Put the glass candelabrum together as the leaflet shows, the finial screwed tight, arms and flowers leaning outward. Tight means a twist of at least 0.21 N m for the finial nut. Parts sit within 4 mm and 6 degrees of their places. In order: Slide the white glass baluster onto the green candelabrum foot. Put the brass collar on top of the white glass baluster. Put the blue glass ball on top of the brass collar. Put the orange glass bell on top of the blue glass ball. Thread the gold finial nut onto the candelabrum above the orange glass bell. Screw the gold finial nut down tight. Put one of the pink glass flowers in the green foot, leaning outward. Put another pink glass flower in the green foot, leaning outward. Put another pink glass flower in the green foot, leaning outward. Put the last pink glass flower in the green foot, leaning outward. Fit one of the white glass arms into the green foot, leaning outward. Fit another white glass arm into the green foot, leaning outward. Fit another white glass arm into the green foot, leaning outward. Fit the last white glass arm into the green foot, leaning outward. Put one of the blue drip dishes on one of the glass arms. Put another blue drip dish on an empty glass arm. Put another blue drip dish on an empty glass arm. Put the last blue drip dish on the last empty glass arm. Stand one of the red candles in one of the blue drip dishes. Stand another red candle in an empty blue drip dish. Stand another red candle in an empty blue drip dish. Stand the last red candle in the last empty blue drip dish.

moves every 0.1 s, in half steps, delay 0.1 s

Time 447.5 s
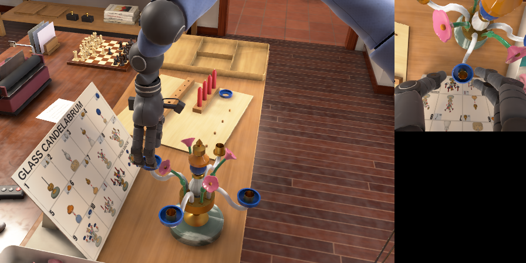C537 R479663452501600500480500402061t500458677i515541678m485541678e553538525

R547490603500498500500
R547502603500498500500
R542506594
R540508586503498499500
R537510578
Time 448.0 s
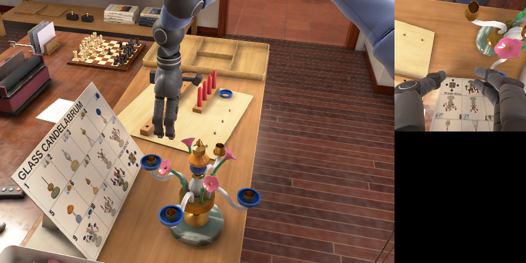C537 R489661478500600498482498402062t500457677i515541678m485541678e569546549

R536510576504498500500e545510536
R536510576e553466513
R539508584503498499500e565432497
R542510594e570428492
R546512605502498501500e571458508
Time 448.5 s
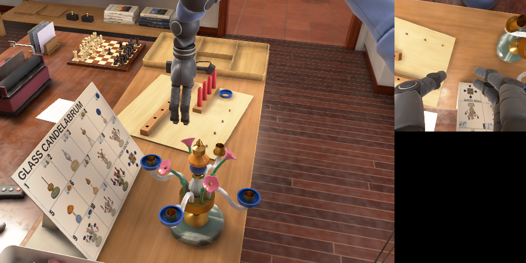C537 R498664500501600499484500401062t500457677i515541678m485541678e586543558

R548514610e572488526
R551516614500498500500e568498529
R552516616e565494521
R552516616502498501500
R552514616
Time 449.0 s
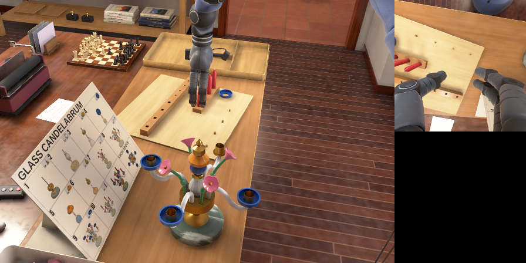C537 R511669531500600499486499401062t500457677i515541678m485541678e607536563

R552514616504498500500
R552516616503496499500
R552518616
R552520616502498501500
R549526613
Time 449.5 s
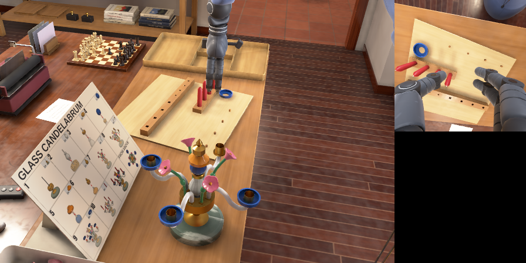C537 R525675565501600499489499401062t500457677i515541678m485541678e623534566

R548532610504498502500
R543538599
R537544583502498501500
R528546559
R516546536
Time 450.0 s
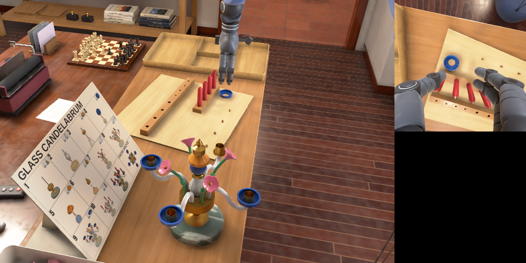C537 R537685594500600499490499400062t500457677i515541678m485541678e628537569

R508538517
R506526507
R504514502
hold
hold
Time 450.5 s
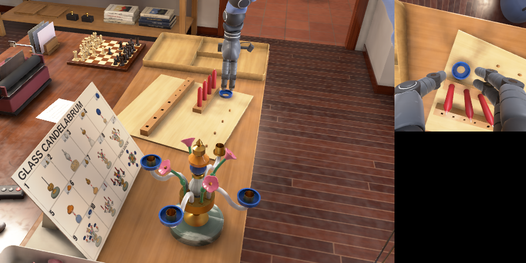C537 R539695600500600500491500400062t500457677i515541678m485541678e627542572

hold
hold
R497514497
R494532495
R495540496
R501536498
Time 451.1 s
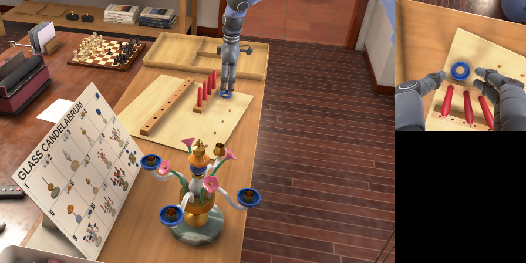C537 R538699599500600500491500400062t500457677i515541678m485541678e625544573

R503528499
R501518498
R501508498
hold
hold
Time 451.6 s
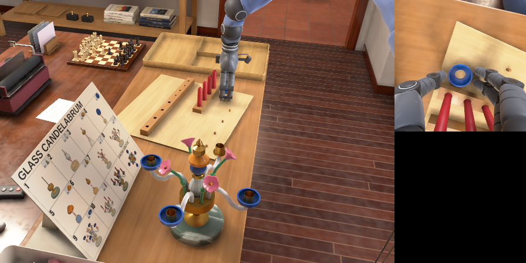C537 R538706599500600500491500400062t500457677i515541678m485541678e622549575

Rt500504500i500496500m500496500
Rt500505500i500495500m500495500
Rt500505500m500495500
Rt500505500i500495500m500495500
Rt500505500i500495500m500495500
Rt500505500i500495500m500495500
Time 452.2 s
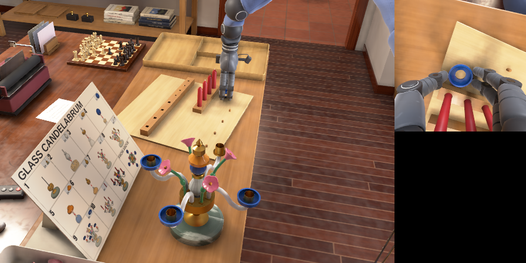C537 R538706599500600500491500400053t500462677i515537678m485537678e622549575

Rt500501500i500499500m500499500
Rt500504498i500498499m500498499
Rt500508498i500495499m500495499
Rt500511497i500493498m500492498
Ri500492499
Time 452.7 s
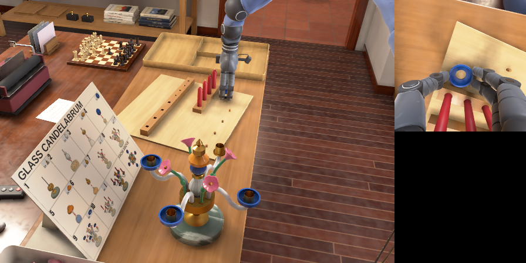C537 R538706599500600500491500400048t500465676i515535678m485534678e622549575

hold
hold
R501482498
R502464496502496501500
R500452485502482501500
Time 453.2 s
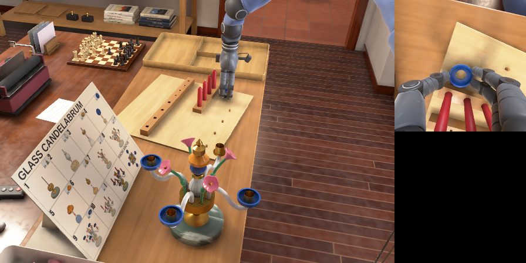C537 R538704599500600500491500400047t500465676i515535678m485534678e623548574

R497448468500466500500
R495450443500452500500
R493450420500442500500
R488450402500436500500
R487452390500432500500
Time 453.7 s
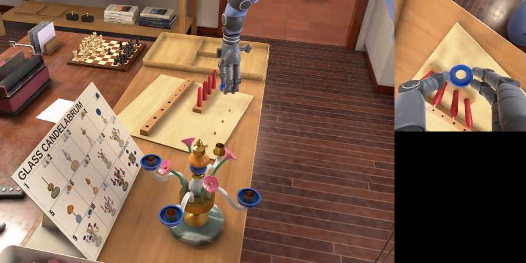C537 R536691584499600501533501405047t500465676i515535678m485534678e624536568

R487456384498432499500
R488458382498432499500
R486460381500432500500
R487462380498432499500
R487462380498434499500
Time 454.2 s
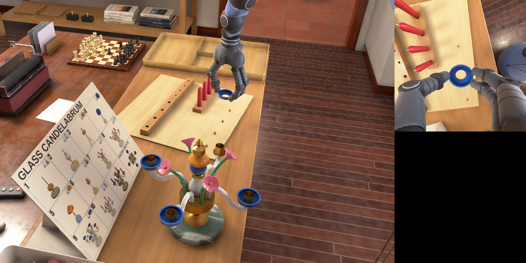C537 R533680552499600501584501446047t500465676i515535678m485534678e621523558

R487462380498434499500
R488462378498432499500e477498494
R488462378498432499500e477510503
R487462380498434499500e470514504
R487462380498434499500e465524510
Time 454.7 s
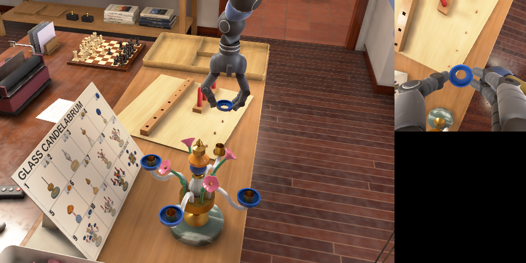C537 R529670518500600501600500509047t500465676i515535678m485534678e614518551

R487464380498432499500e456512495
R487464380498434499500e449492472
R488466378498434499500e444498474
R487470384498436499500e441518490
R489478398497444501500e443514485
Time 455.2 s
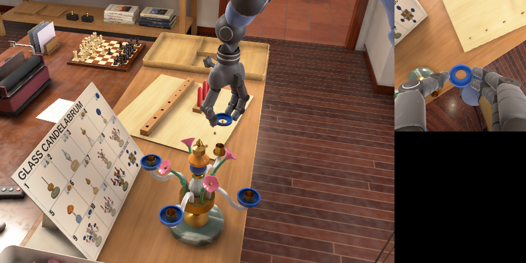C537 R525661485500600502574499567047t500465676i515535678m485534678e601518545

R492486413497452501500
R493494429498460499500
R495502443498470499500
R498510466497482501500
R500512485497492501500
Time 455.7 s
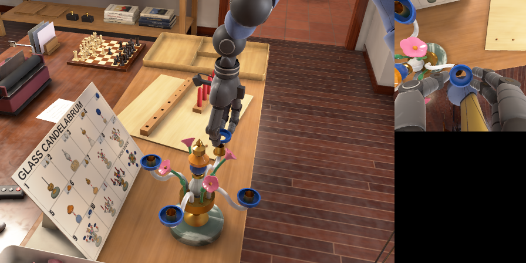C537 R523660464500600501542499591047t500465676i515535678m485534678e587516535

R502506496
R501500498497500501500
hold
R503496499500500500500
hold
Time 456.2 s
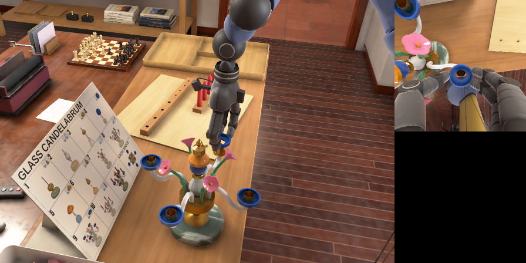C537 R523662463500600500540500592047t500465676i515535678m485534678e585517536

hold
hold
R503500499
R503504499
R503506499
R503506499
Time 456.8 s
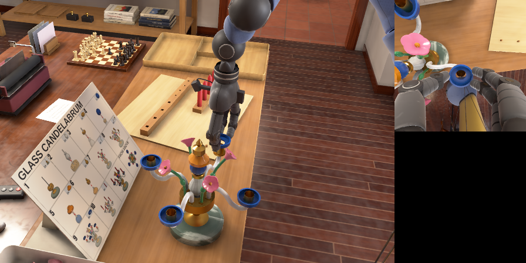C537 R523662464500600500540500592047t500465676i515535678m485534678e585518535

R503508499
R503508499
R503506499
R503506499
R503506499
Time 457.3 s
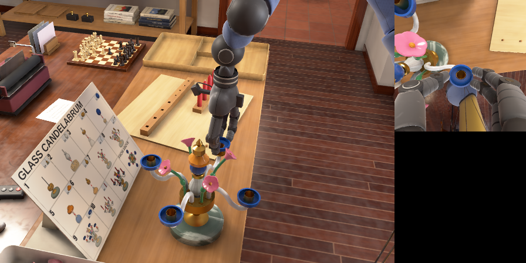C537 R523665464500600500540500592047t500465676i515535678m485534678e583519535

R503506499
R503506499
R503508499
R503508499i500492498
R503506499
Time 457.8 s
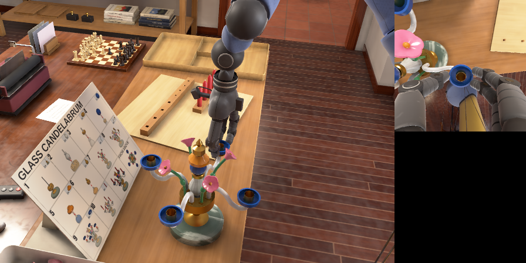C537 R523668464500600500540500592047t500465676i515535678m485534678e581520536

R503504499
hold
hold
hold
Rt500507499i500494499m500494499
Rt500502500i500498500m500498500
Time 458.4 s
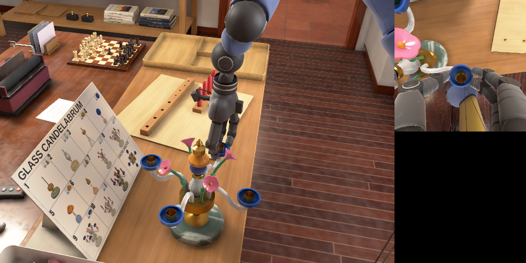C537 R523669464500600500540500592047t500465676i515535678m485534678e580521536

Rt500499500i500501500m500501500
Rt500498500i500502500m500502500
Rt500497500i500503500m500504500
Ri500503500
Ri500502500
Rt500499500
R503494499t500498500i500501500m500502500
R503484499
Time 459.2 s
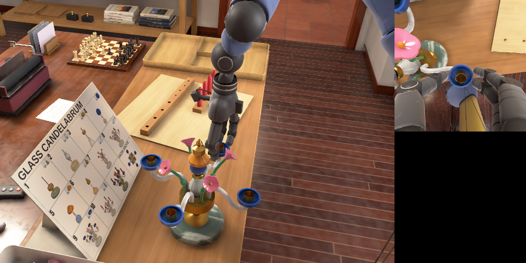C537 R523669464500600500540500592055t500461676i515539678m485538678e580521536

R503474499
R503474499
R503480499
hold
R503494499
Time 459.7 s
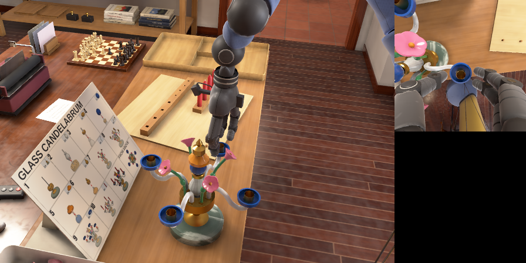C537 R523665464500600500540500592057t500460676i515539678m485539678e583519536

hold
hold
R501484507500508500500t500504500i500496500m500496500
R499472522500516500500t500512500i500488500m500488500
R499472546500524500500i500488500m500488500
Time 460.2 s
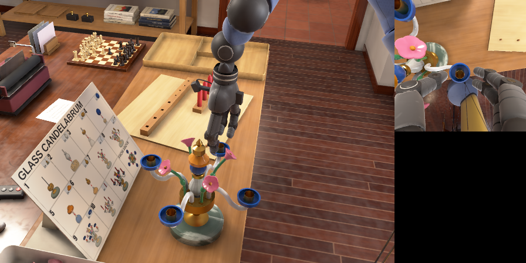C537 R522662465500600500544500590054t500462677i515537678m485538678e585519536

R498478572500532500500t500512500i500488500m500488500e546508539
R492488598500538500500t500501500i500499500m500499500e552514544
R490496612502542501500t500504499i500497499m500497499
R491502621502542501500t500505500i500495500m500495500
R490506623503542499500t500504500i500495500m500495500
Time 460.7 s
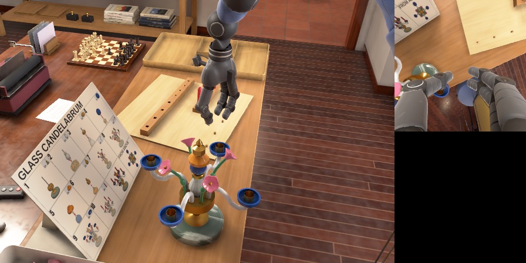C537 R520659486500600499569501573032t500472676i515527678m485527678e599521548

R490510623503542499500t500503500i500496500m500496500
R490512623502540501500t500502500e530514525
R491512626502540501500t500506498i500496499m500496499
R491512626504540500500t500501500i500499500m500499500
R490514623504540500500t500504499i500496499m500497499
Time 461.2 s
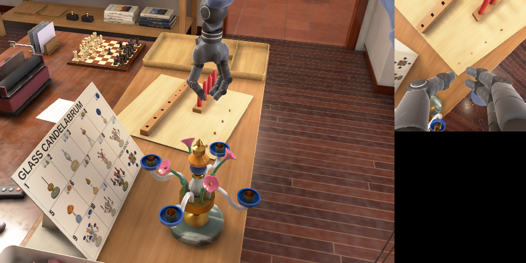C537 R516663525500600498593500537018t500480675i515520678m485520677e610526557

R490514623504540502500t500498502i500501501m500501501
R491516621502538501500t500498501
R490518617502536501500m500501501
R493520602504532500500
R493520587504528500500
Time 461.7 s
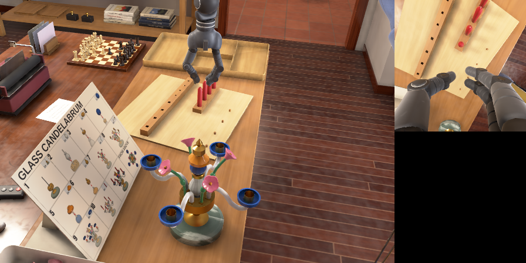C537 R513668555500600498600500504020t500479677i515520678m485521678e614532563

R493522567502522501500
R497524549502516501500
R500520529504510502500
R501516512
R501506503502502501500
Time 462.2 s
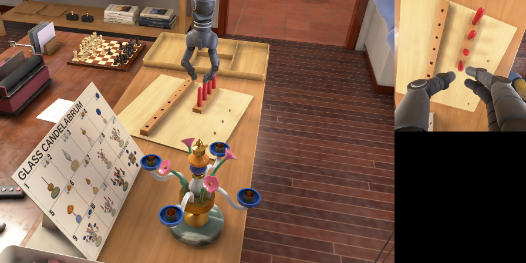C537 R511675572500600500599500485020t500478677i515520678m485521678e612538566

hold
hold
hold
R503498499
hold
hold
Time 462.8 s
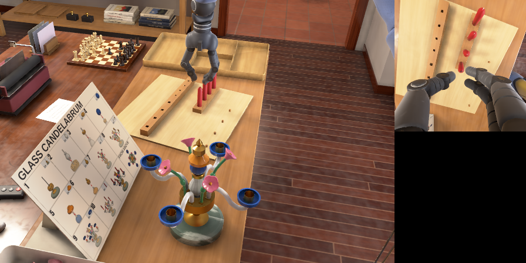C537 R511676573500600500599500484020t500478677i515520678m485521678e611539566

hold
R503508499
R503524499
R503536499
R503540499
R503538499
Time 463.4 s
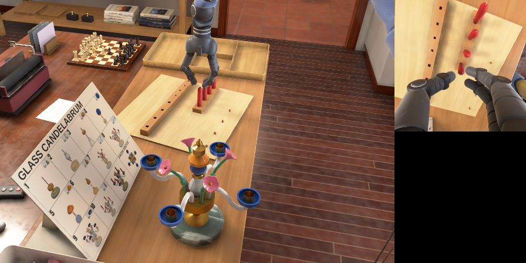C537 R510682573500600500599500484020t500478677i515520678m485521678e609541568

R503530499
R503520499
R503514499
hold
hold
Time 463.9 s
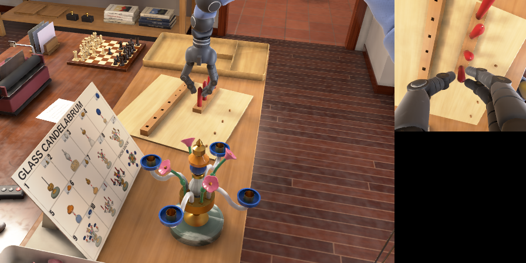C537 R510690573500600500599500484020t500478677i515520678m485521678e607546569

R503496497
hold
hold
hold
Rt500505500i500494500m500495500
hold
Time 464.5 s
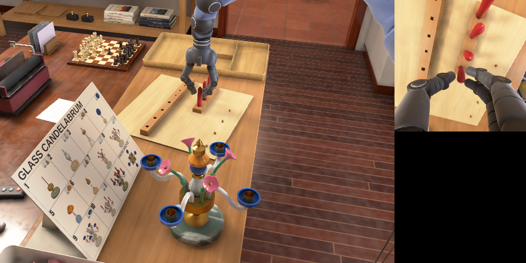C537 R511690572500600500599500484020t500478677i515520678m485521678e607546569

Rt500505500i500494500m500494500
Rt500505500i500494500m500494500
Rt500505500i500494500m500494500
Rt500501500i500494500m500499500
Rt500502499i500498499m500498499
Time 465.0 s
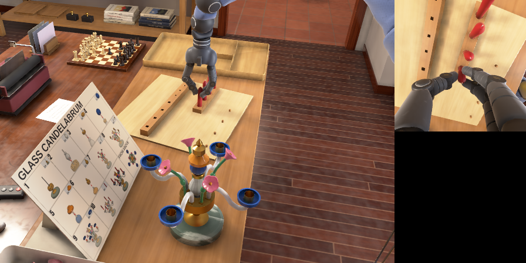C537 R511690572500600500599500484006t500484677i515512679m485514679e607546569

Rt500505498i500497498m500495498
Ri500498498m500496498
hold
Rt500504499
hold
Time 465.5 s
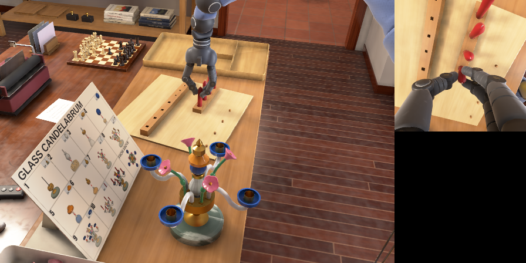C537 R511690572500600500599500484006t500485677i515512678m485514678e607546569

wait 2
R503480499
R503462499
R502448496t500504498
R500442491
R491436467
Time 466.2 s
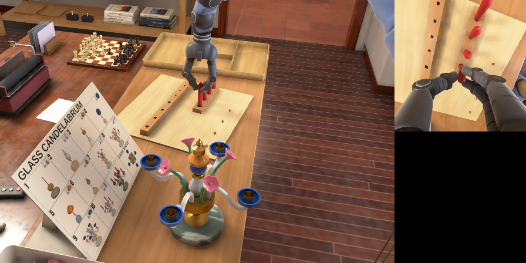C537 R511684572500600500599500484006t500485677i515512678m485514678e609542568

R483436442500498500500i500497499
R473436415
R468440397t500505498m500495499
R465446389
R465450385
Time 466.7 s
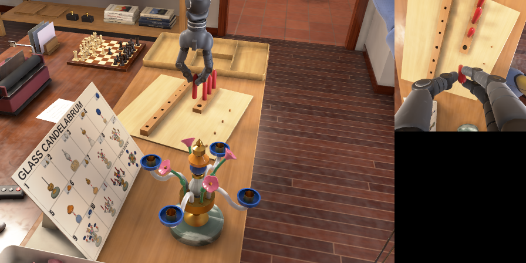C537 R504667554499600501599501485005t500485677i515512678m485514678e607536563

R466452383498498499500
R468454384
R469454385
R475454383
R477452382498498499500
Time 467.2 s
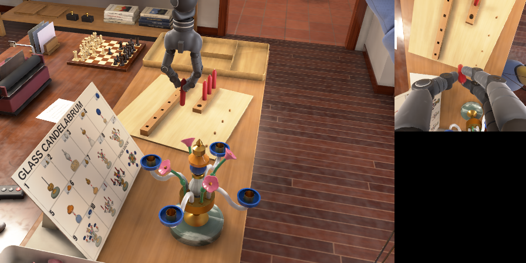C537 R495655522500600501599500486005t500485677i515512678m485513679e595532555

R480452381
R483452380
R486452381
R489452380500498500500
R492452379
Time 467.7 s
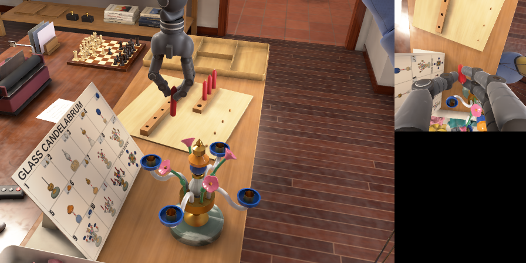C537 R489642489500600502599500487005t500485677i515512678m485513679e582524540

R494452378
R498452380
R500452381497498501500e459496450
R502452380e459498450
R506454382e465484438
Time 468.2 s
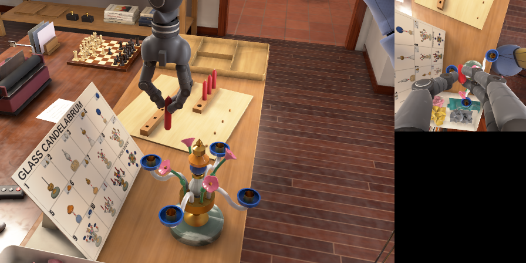C537 R488630455500600503599500488005t500485677i515512678m485513679e572515521

R509454379498498499500e457496441
R513462376e453504439
R510480377e460496429
R511512384e456500429
R512546398e445520442
